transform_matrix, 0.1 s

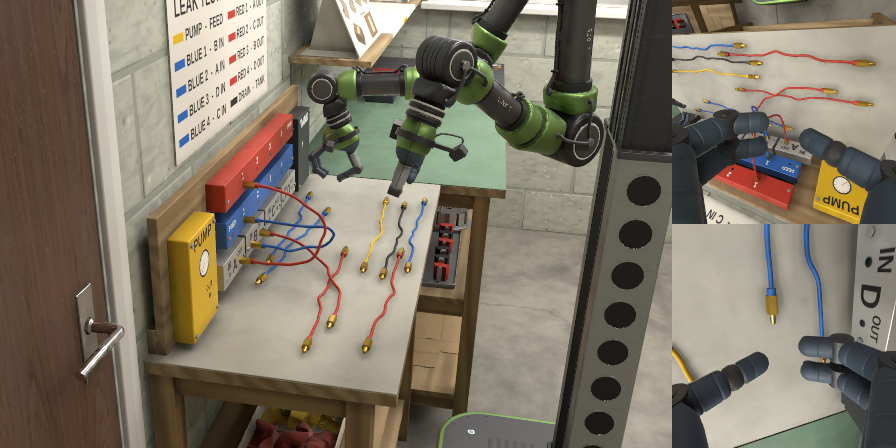R 561 -155 947, 21 -6 -98, 98 -7 21, 24, tips 0 -21 130, 12 20 130, -12 20 130. L 330 379 1143, 23 -38 -90, 17 92 -34, 24, tips 0 21 129, 12 -20 130, -12 -20 130. Base. Camera 192 1628 1614, 18 -90 -40, -98 -20 2
right matrix: 0.076 0.976 0.206 0.561 0.996 -0.065 -0.059 -0.155 -0.044 0.209 -0.977 0.947; gripper: 0.024; thumb: 0.000 -0.021 0.130; index: 0.012 0.020 0.130; middle: -0.012 0.020 0.130
left matrix: -0.958 0.168 0.231 0.330 0.071 0.924 -0.377 0.379 -0.277 -0.345 -0.897 1.143; gripper: 0.024; thumb: 0.000 0.021 0.129; index: 0.012 -0.020 0.130; middle: -0.012 -0.020 0.130
base: 0.000 0.000 0.000

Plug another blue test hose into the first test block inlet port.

right matrix: 0.304 0.948 0.097 0.570 0.953 -0.302 -0.037 -0.130 -0.006 0.104 -0.995 0.941; thumb: 0.000 -0.021 0.129
left matrix: -0.958 0.168 0.231 0.330 0.071 0.923 -0.378 0.379 -0.277 -0.346 -0.897 1.143; thumb: 0.000 0.021 0.128
